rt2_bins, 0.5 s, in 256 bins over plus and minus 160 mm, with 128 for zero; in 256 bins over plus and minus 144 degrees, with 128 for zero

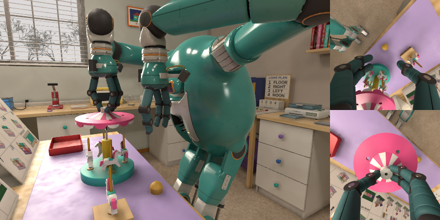R 451 139 218, 0 0 -100, -64 77 0, 18, tips 0 -17 145, 12 17 146, -12 18 147. L 356 298 189, 0 0 -100, 74 68 0, 53, tips 0 36 145, 12 -35 147, -12 -35 147. Base. Camera 537 723 298, -43 -89 -16, -90 44 0

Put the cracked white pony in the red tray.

0 109 57 127 128 128 128 248 128 128 128 128 128 128 128 128 128 135 98 127 130 130 120 186 128 122 127 128 134 127 128 134 127 128 128 128
